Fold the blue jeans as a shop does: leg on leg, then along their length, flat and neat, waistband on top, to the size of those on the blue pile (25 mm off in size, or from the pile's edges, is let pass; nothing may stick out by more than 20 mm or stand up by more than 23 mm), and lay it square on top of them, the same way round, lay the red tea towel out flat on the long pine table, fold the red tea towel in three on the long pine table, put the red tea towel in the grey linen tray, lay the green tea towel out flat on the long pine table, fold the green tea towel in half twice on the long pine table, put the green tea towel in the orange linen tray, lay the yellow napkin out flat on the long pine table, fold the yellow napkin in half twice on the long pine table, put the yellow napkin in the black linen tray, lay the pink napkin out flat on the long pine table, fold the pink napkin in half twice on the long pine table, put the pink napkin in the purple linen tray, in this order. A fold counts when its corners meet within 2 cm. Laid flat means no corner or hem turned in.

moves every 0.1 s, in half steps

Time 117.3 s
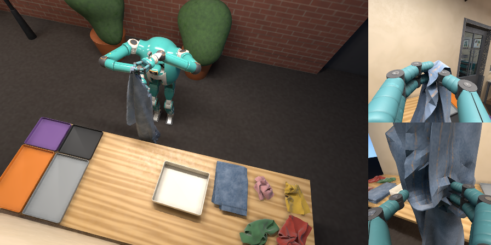C561 R439813481514510402401500486072t500455646i512544646m488544646e359806557 L442730466440481422421500561000t500510645i512499642m488497643e539782525

hold
hold
hold
hold
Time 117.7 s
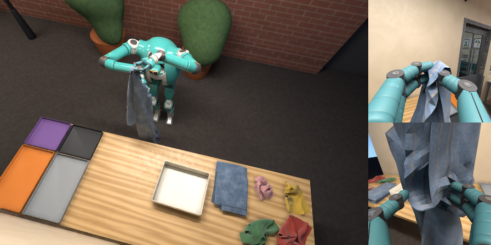C561 R439813481514510402401500486072t500455646i512544646m488544646e359806557 L442730466440481422421500561000t500510645i512499642m488497643e539782525

hold
hold
hold
hold
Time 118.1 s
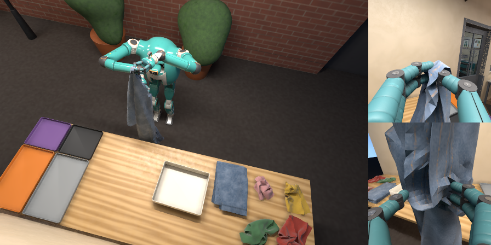C561 R439813481514510402401500486072t500455646i512544646m488544646e359806557 L442730466440481422421500561000t500510645i512499642m488497643e539782525

hold
hold
hold
hold
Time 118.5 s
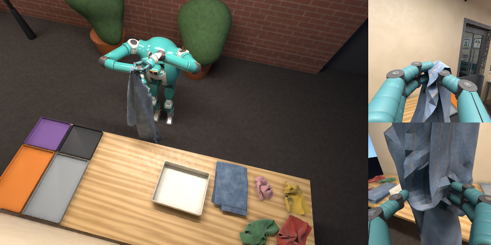C561 R439813481514510402401500486072t500455646i512544646m488544646e359806557 L442730466440481422421500561000t500510645i512499642m488497643e539782525

hold
hold
hold
hold
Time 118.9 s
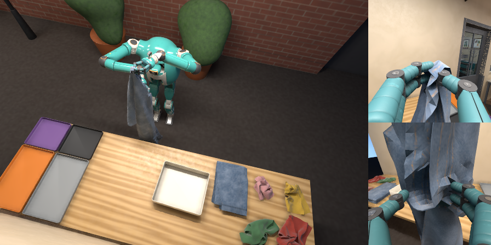C561 R439813481514510402401500486072t500455646i512544646m488544646e359806557 L442730466440481422421500561000t500510645i512499642m488497643e539782525

hold
hold
hold
hold
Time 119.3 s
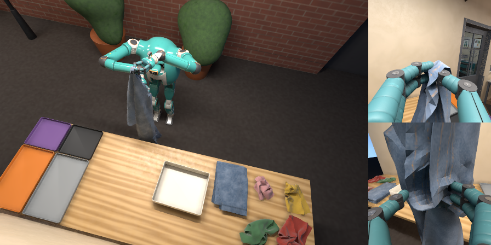C561 R439813481514510402401500486072t500455646i512544646m488544646e359806557 L442730466440481422421500561000t500510645i512499642m488497643e539782525

Rt500505500i500495500m500495500
hold
Rt500505500i500495500m500495500
Rt500505500i500495500m500495500
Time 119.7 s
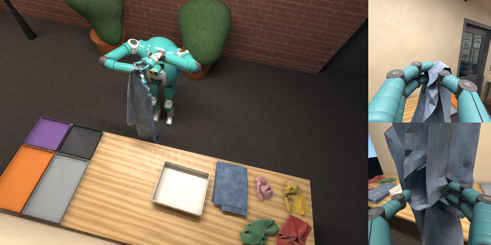C561 R439813481514510402401500486062t500460646i512539646m488539646e359806557 L442730466440481422421500561000t500510645i512499642m488497643e539782525

Rt500505500i500495500m500495500
Rt500505500i500495500m500495500
Rt500505500i500495500m500495500
Rt500505500i500495500m500495500
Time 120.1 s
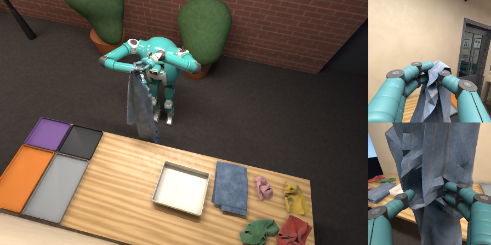C561 R439813481514510402401500486051t500466646i512534647m488534646e359806557 L442730466440481422421500561000t500510645i512499642m488497643e539782525

Rt500505500i500495500m500495500
Rt500505500i500495500m500495500
Rt500505500i500495500m500495500
Rt500506500i500495500m500495500
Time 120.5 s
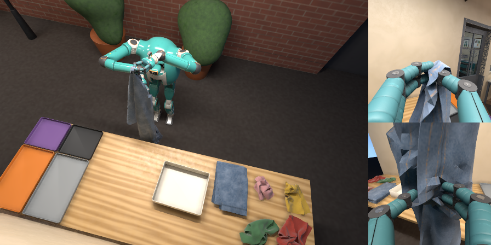C561 R439813481514510402401500486039t500472646i512528647m488528646e359806557 L442730466440481422421500561000t500510645i512499642m488497643e539782525

Rt500506500i500495500m500495500
Rt500506500i500495500m500495500
Rt500506500i500495500m500495500
Rt500506500i500495500m500495500
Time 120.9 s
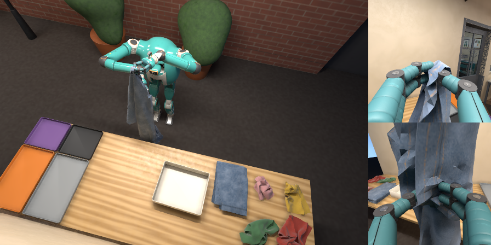C561 R439813481514510402401500486026t500479646i512523647m488523646e359806557 L442730466440481422421500561000t500510645i512499642m488497643e539782525

Rt500506500i500495500m500495500
Rt500506500i500495500m500495500
Rt500506500i500495500m500495500
Rt500506500i500495500m500495500
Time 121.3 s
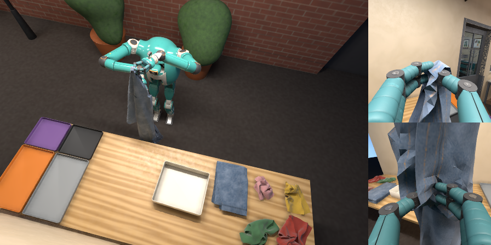C561 R439813481514510402401500486014t500486646i512517647m488517647e359806557 L442730466440481422421500561000t500510645i512499642m488497643e539782525

Rt500506500i500495500m500495500
Rt500506500i500495500m500495500
Rt500506500i500495500m500495500
Rt500506500i500495500m500495500
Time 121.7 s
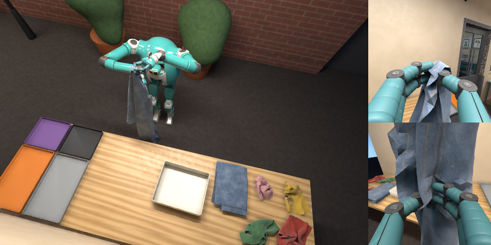C561 R439813481514510402401500486002t500493646i512512647m488512647e359806557 L442730466440481422421500561000t500510645i512499642m488497643e539782525

Rt500506500i500494500m500495500
Ri500494500m500495500
Rt500504499i500493499m500494499
Rt500503499i500492499m500493499
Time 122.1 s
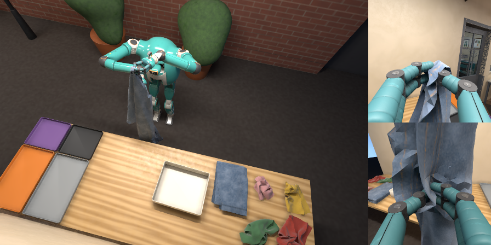C561 R439813481514510402401500486000t500495647i512509648m488509648e359806557 L442730466440481422421500561000t500510645i512499642m488497643e539782525

Ri500491499m500493499
Ri500496498m500492499
Rt500507497i500494497m500495498
Rt500518491i500486493m500488494
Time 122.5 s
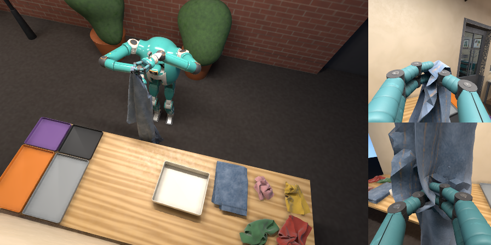C561 R439813481514510402401500486000t500494647i512507648m488507648e359806557 L442730466440481422421500561000t500510645i512499642m488497643e539782525

Rt500526485i500479490m500481490
Rt500530481i500475487m500477487
hold
hold
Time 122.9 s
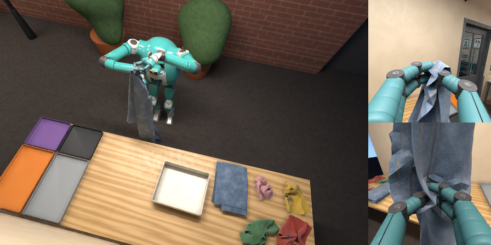C561 R439813481514510402401500486000t500496647i512506648m488506647e359806557 L442731466440481422421500561000t500510645i512499642m488497643e539782525

hold
hold
hold
hold
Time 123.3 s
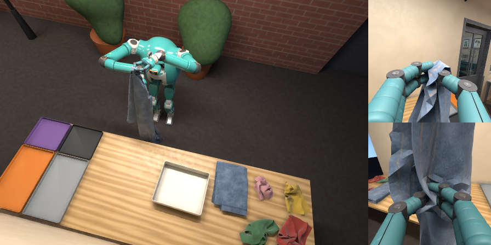C561 R439813481514510402401500486000t500496647i512506648m488506647e359806557 L442731466440481422421500561000t500510645i512499642m488497643e539782525

hold
hold
hold
hold
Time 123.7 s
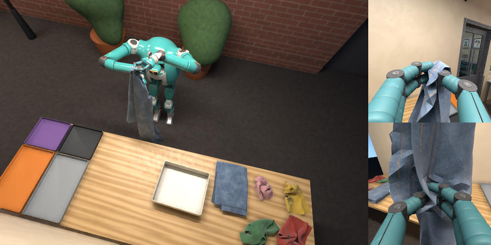C561 R439813481514510402401500486000t500496647i512506648m488506647e359806557 L442730466440481422421500561000t500510645i512499642m488497643e539782525

hold
hold
hold
hold
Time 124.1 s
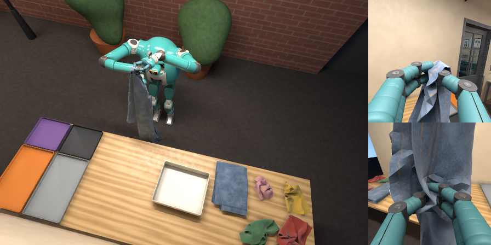C561 R439813481514510402401500486000t500496647i512506648m488506647e359806557 L442730466440481422421500561000t500510645i512499642m488497643e539782525

hold
hold
hold
R494494501 L504502501
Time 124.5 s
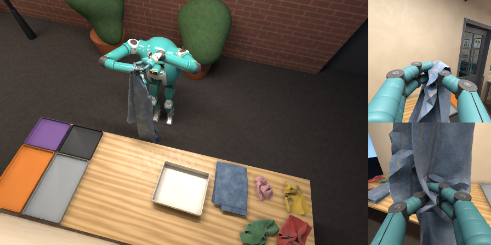C561 R439813481514510402401500486000t500496647i512506648m488506647e359806557 L443731466440481422421500561000t500510645i512499642m488497643e539782525

R485488499 L510510500502500500500
R472478497 L516518496506500499500
R462468495 L519526493505498497500
R449456494 L525534492507498494500
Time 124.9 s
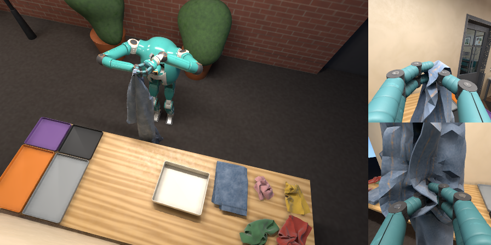C561 R433807480514510402401500486000t500496646i512505647m488506647e354804560 L446736465440485421420499561000t500510645i512499642m488497643e543783525

R443448494 L527542491509498494500
R443446496502502501500 L527542491509498494500e531506509
R446448497 L525540492509498494500
R444448498 L527536493509498494500
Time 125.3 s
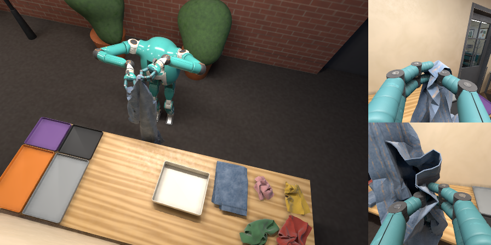C561 R420796479513512402401499487000t500496646i512505647m488506647e347798569 L452745463441493420420499559000t500510645i512499642m488497643e549785526

R441446496e474472546 L529540493509496494500
R441446494 L531542490509496494500
R443448496502500500500 L532542488509498494500
R444450498 L529542491509498494500
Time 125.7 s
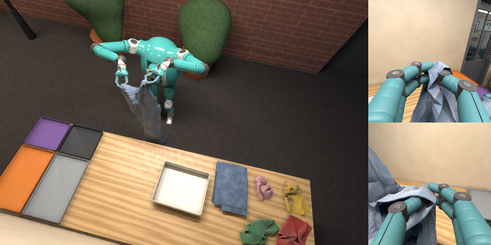C561 R408785477513513402401500487000t500496646i512505647m488505647e342793578 L459755461442501418418500558000t500510645i512499642m488497643e555787528

R444450497500502500500 L529542491509498494500
R442452498500502500500 L527542491511498493500
R444454497 L523544492511498493500
R451458500 L521538493507496494500
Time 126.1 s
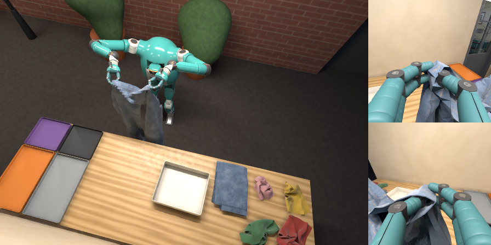C561 R395775476512513402401500488000t500496646i512505647m488505647e339790585 L464765459444510418417500556000t500510645i512499642m488497643e560790530

R461462499 L519532495505498497500
R469468499500502500500 L516520496505498497500
R481480499 L512512497
R490490500500500500500 L506504499502500500500
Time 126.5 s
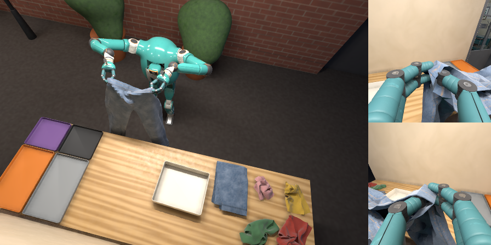C561 R390770476512513402401500488000t500496646i512505647m488505647e339789588 L467769458445514417417500555000t500510645i512499642m488497643e563791531

R496496501
hold
hold
hold
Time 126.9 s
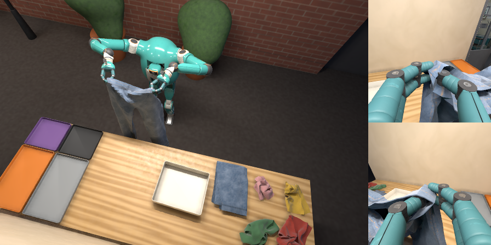C561 R389770476512514402401500488000t500496646i512505647m488505647e338789588 L467769458445514418417499555000t500510645i512499642m488497643e563791531

hold
hold
hold
hold
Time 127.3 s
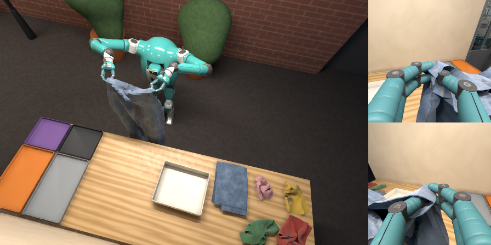C561 R389770476512513402401500488000t500496646i512505647m488505647e339789588 L467769458445514418417499555000t500510645i512499642m488497643e563791531

hold
hold
hold
hold
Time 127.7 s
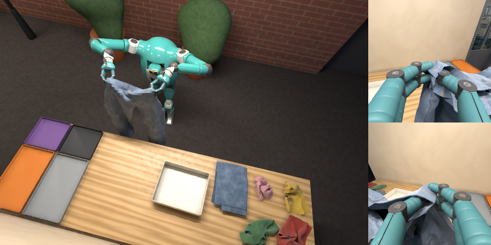C561 R389770476512513402401500488000t500496646i512505647m488505647e338789588 L467769458445514418417500555000t500510645i512499642m488497643e563791531

hold
hold
hold
hold
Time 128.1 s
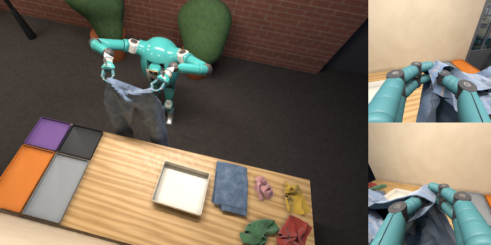C561 R389770476512513402401500488000t500496646i512505647m488505647e338789588 L467769458445514418417499555000t500510645i512499642m488497643e563791531

hold
hold
hold
hold
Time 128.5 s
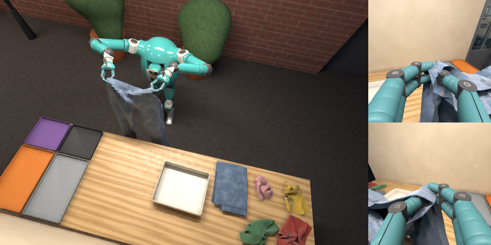C561 R389770476512513402401500488000t500496646i512505647m488505647e338789588 L467769458445514418417499555000t500510645i512499642m488497643e563791531

hold
hold
hold
hold
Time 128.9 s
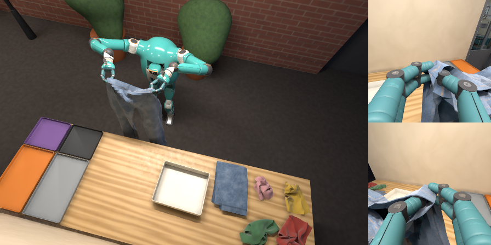C561 R389770476512513402401500488000t500496646i512505647m488505647e338789588 L467769458445514418417499555000t500510645i512499642m488497643e563791531

hold
hold
hold
hold
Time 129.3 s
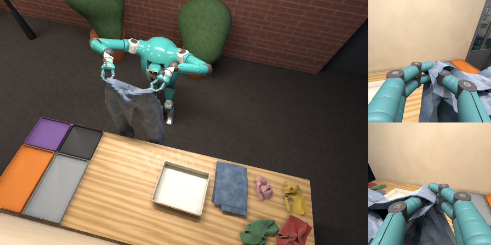C561 R389770476512513402401500488000t500496646i512505647m488505647e338789588 L467769458445514418417499555000t500510645i512499642m488497643e563791531

hold
hold
hold
hold
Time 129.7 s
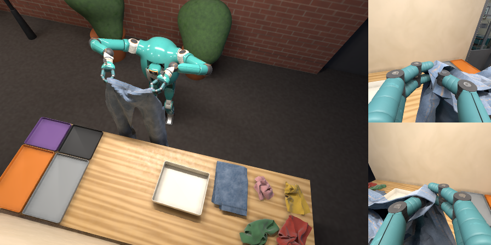C561 R389770476512513402401500488000t500496646i512505647m488505647e338789588 L467769458445514418417499555000t500510645i512499642m488497643e563791531

hold
hold
hold
hold
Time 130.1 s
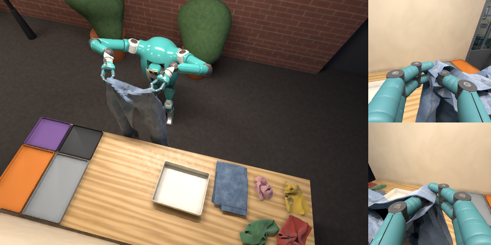C561 R389770476512513402401500488000t500496646i512505647m488505647e338789588 L467769458445514418417499555000t500510645i512499642m488497643e563791531

R499488502 L504490499
R497478503e503486505 L506478499498500500500
R493464506498500499500 L510464500e500484506
R491456506 L513458501499500502500e500482508
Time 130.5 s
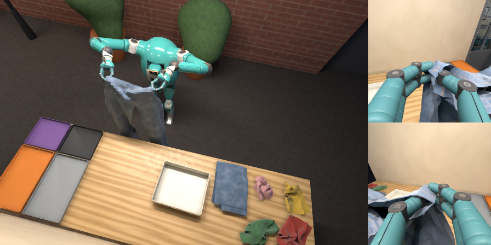C561 R388765476512513402401500488000t500496646i512505647m488505647e339786589 L469764457445513417417500555000t500510645i512499642m488497643e562789532

R491450504496500501500 L515452501497500503500
R492452502496500501500 L514456499
R490454500496500499500 L514456497498500500500
R488450503 L514452497496500501500
